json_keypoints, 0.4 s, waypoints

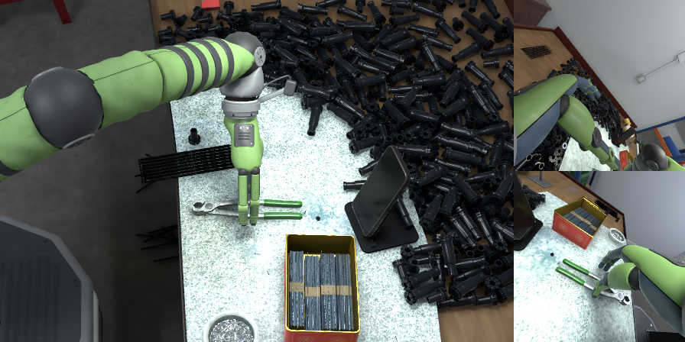R 679 -91 793, 0 0 -100, -14 -99 0, 56, tips 15 39 146, 23 110 144, 6 110 144. L 643 301 999, 36 -93 -12, -92 -38 14, 118, tips 15 27 141, 23 -110 144, 6 -110 144. Camera 577 -937 1921, 8 61 -78, 99 -13 0
{"right": {"points": [678.9, -91.6, 913.5, 684.4, -53.4, 793.6, 673.7, -128.9, 793.3], "thumb": [15.5, 39.0, 145.6], "index": [23.1, 110.2, 143.8], "middle": [6.1, 110.4, 143.7]}, "left": {"points": [599.1, 412.4, 1013.1, 579.2, 275.5, 1008.6, 705.8, 327.3, 989.6], "thumb": [15.1, 27.5, 140.9], "index": [23.2, -110.2, 143.8], "middle": [6.1, -110.3, 143.7]}}

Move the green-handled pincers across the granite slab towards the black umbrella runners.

{"right": {"points": [678.3, -92.2, 889.8, 683.7, -53.9, 770.0, 673.0, -129.4, 769.7], "thumb": [15.4, 39.2, 145.5]}, "left": {"points": [599.1, 412.4, 1013.1, 579.2, 275.4, 1008.5, 705.8, 327.3, 989.6]}}
